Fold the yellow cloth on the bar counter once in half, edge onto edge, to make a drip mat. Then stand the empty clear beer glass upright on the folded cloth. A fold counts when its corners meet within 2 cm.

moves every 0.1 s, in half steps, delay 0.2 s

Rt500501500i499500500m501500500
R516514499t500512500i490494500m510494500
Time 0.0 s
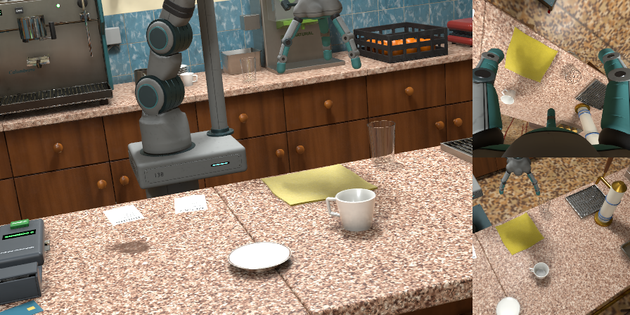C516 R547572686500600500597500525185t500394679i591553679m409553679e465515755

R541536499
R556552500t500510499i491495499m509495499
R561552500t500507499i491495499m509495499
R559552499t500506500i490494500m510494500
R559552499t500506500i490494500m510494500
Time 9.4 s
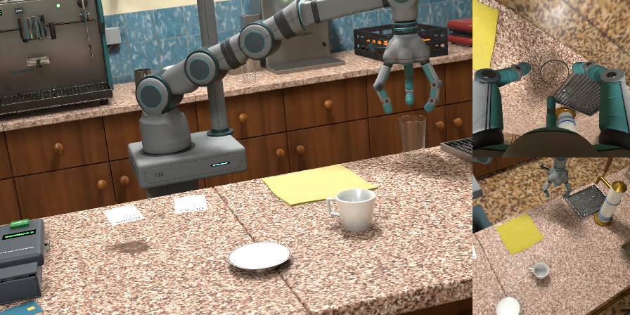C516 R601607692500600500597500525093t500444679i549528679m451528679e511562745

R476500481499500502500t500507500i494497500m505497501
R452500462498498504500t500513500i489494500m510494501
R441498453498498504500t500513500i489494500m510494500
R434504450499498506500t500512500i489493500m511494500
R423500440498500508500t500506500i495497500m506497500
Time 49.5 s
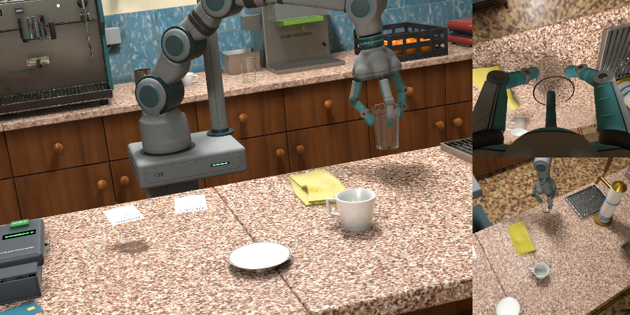C516 R581611679512599494589487455059t500462678i536520678m466519678e487531747

R414496444501500503500
R416496445
R420498447501500503500
R423500449
R427502453500500504500
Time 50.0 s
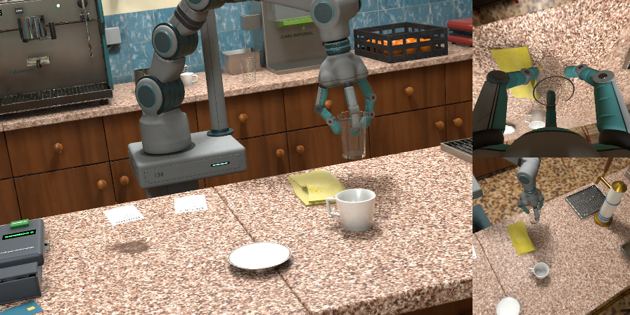C516 R556610663510599495589489455059t500462678i536520678m466519678e474524742

R433502456
R438508459
R448520466
R461528475
R478520486m521492492
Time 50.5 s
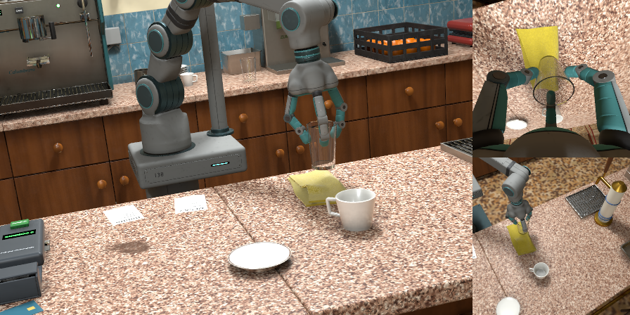C516 R537612650509600496589490455059t500462678i536520678m466519678e468523738

hold
hold
hold
R500504500
R500512500
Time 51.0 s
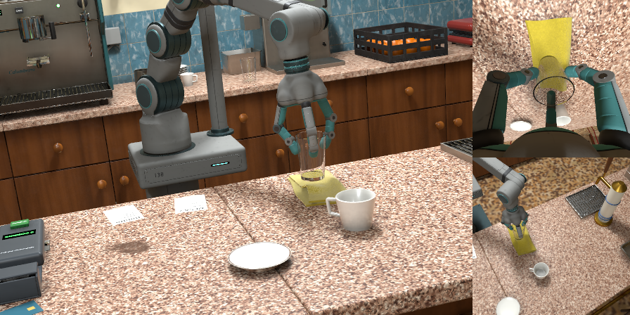C516 R533616648508600496589491455059t500463678i536520678m466519678e468523737

R500516500
R500516500
R499516502
R499514502
R500508500
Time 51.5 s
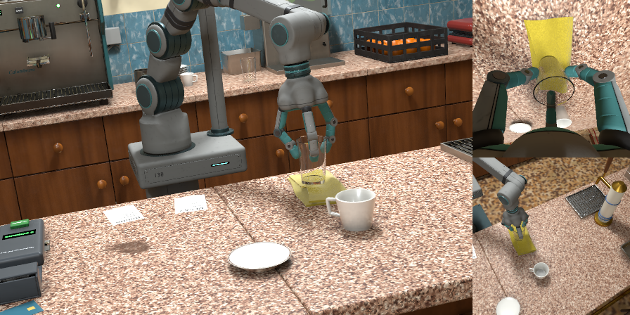C516 R533619647508600495589490455059t500463678i536520678m466519678e468524737

hold
hold
Rt500510496i485492495m516494494
Rt500504499i495497499m505498499
Rt500499500i501500500m499500500
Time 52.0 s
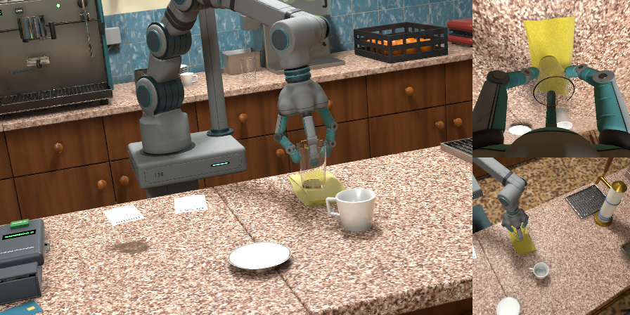C516 R533621648508600495589491455059t500463678i536520678m466520678e468524737

R500500500t500497500i502502500m497501500
Rt500495500i504502500m496502500
Rt500481500i514509500m485509500
Rt500483500i512508500m487508500
Rt500488500i508505500
Rm497502500
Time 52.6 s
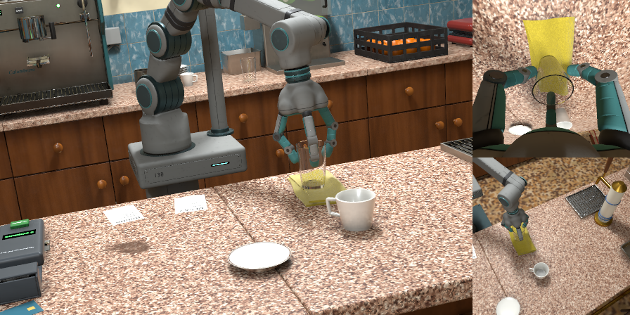C516 R533621648508600495589490455082t500450679i545525679m456525679e468524737

hold
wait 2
R500478500t500488500i510506500m490506500
R500458500t500476500i521512500m479512500
R500444500t500475500i522513500m478513500
R499444502
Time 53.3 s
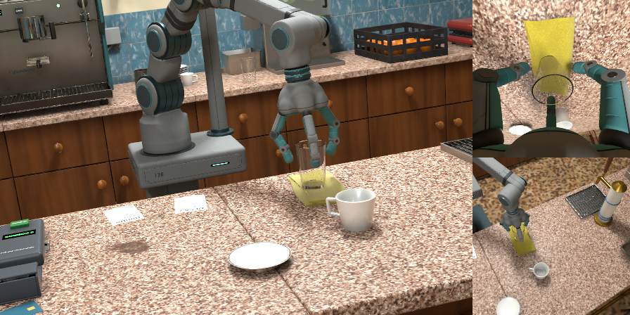C516 R533620648508600496589491455099t500440679i551529679m449529679e468524737

R500432500
R500428500
R500422500
R500426500
R500454500
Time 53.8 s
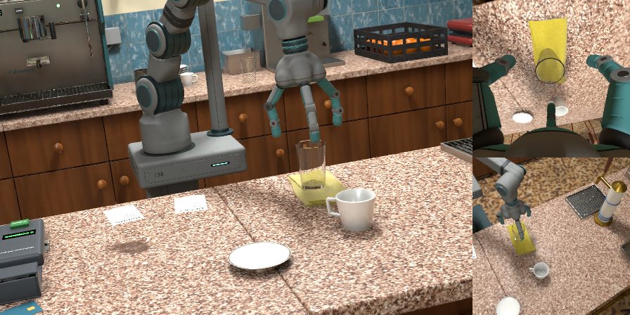C516 R533603648509600495589490455149t500416679i573542679m427542679e466521739

hold
hold
hold
hold
hold
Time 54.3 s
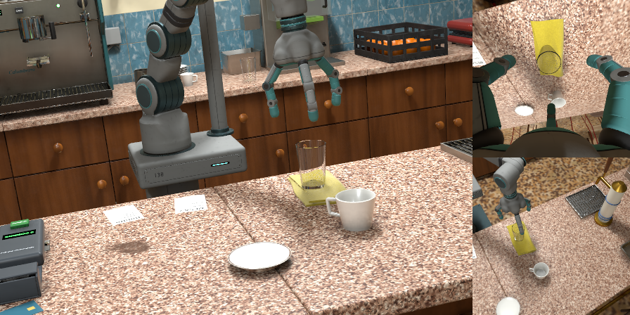C516 R533592648508600495589490455149t500416679i573542679m427542679e466521739

hold
hold
hold
hold
hold
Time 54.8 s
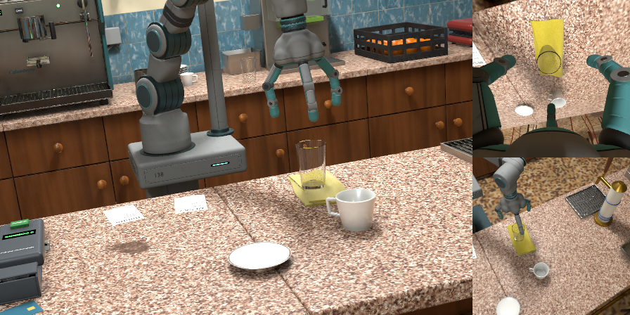C516 R533592648508600495589491455149t500416679i573542679m427542679e466521739

hold
hold
hold
hold
hold
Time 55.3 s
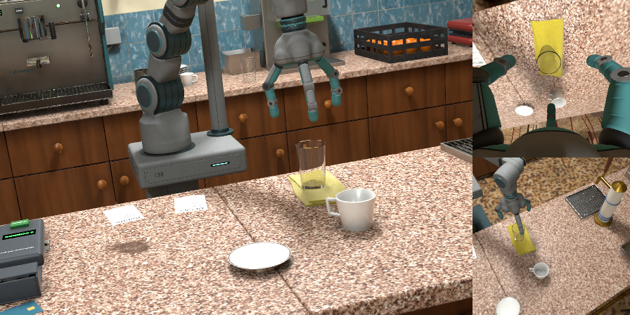C516 R533592648508600495589491455149t500416679i573542679m427542679e466521739

done
